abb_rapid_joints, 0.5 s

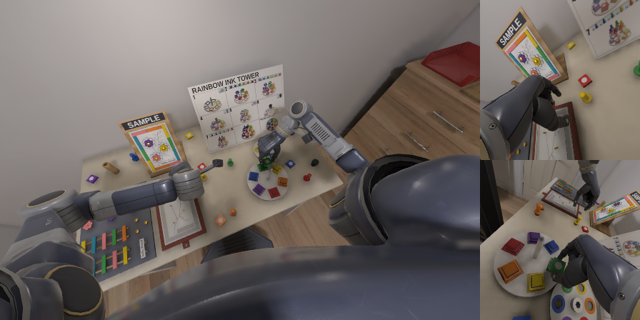R joints 64 50 -80 82 89 -94 -72, 389 -219 70, -21 1 -98, -4 100 2, 16, tips 15 25 124, 15 67 125, 7 45 62, -10 43 56, -22 42 51. L joints 34 57 -111 116 16 -102 106, 387 101 77, 0 4 -100, -93 -37 -2, 30, tips 15 -16 124, 15 -78 125, 7 -43 74, -10 -40 66, -21 -39 60. Torso joints 618. Base. Head -15 60. Camera 98 -18 662, 48 -13 -87, -26 -96 0
T_ROB_R: MoveAbsJ [63.6,49.7,-80.1,82.3,88.7,-94.2,-72.0], vmax, fine, tool0;
T_ROB_R: g_MoveTo 16.2;
T_ROB_R: Set_thumb [14.7,24.7,124.2];
T_ROB_R: Set_index [14.7,67.1,125.1];
T_ROB_R: Set_middle [6.5,44.8,62.4];
T_ROB_R: Set_ring [-10.4,42.9,55.7];
T_ROB_R: Set_little [-21.9,41.5,51.2];
T_ROB_L: MoveAbsJ [33.7,56.7,-110.8,115.7,15.7,-102.4,106.3], vmax, fine, tool0;
T_ROB_L: g_MoveTo 29.9;
T_ROB_L: Set_thumb [15.1,-15.8,124.1];
T_ROB_L: Set_index [14.9,-78.2,125.4];
T_ROB_L: Set_middle [6.5,-43.3,74.3];
T_ROB_L: Set_ring [-9.8,-40.3,66.0];
T_ROB_L: Set_little [-21.4,-38.8,59.9];
Set_torso [617.7];
Set_base [0.0,0.0,0.0];
Set_head [-15.4,60.0];

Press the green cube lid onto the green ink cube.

T_ROB_R: MoveAbsJ [61.5,48.4,-80.6,81.0,87.5,-91.8,-72.2], vmax, fine, tool0;
T_ROB_R: g_MoveTo 1.2;
T_ROB_R: Set_thumb [16.1,42.4,119.2];
T_ROB_R: Set_index [17.3,50.5,120.3];
T_ROB_R: Set_middle [6.5,44.4,62.7];
T_ROB_R: Set_ring [-10.1,42.4,55.9];
T_ROB_R: Set_little [-21.5,41.5,51.2];
T_ROB_L: MoveAbsJ [56.6,65.9,-111.7,117.7,21.1,-91.3,99.8], vmax, fine, tool0;
T_ROB_L: g_MoveTo 30.0;
T_ROB_L: Set_thumb [15.0,-15.9,124.1];
T_ROB_L: Set_index [14.9,-78.0,125.4];
T_ROB_L: Set_middle [6.5,-43.3,74.4];
T_ROB_L: Set_ring [-9.9,-40.2,65.4];
T_ROB_L: Set_little [-21.1,-38.8,60.0];
Set_base [-0.1,-0.1,0.0];
Set_head [-15.3,60.0];
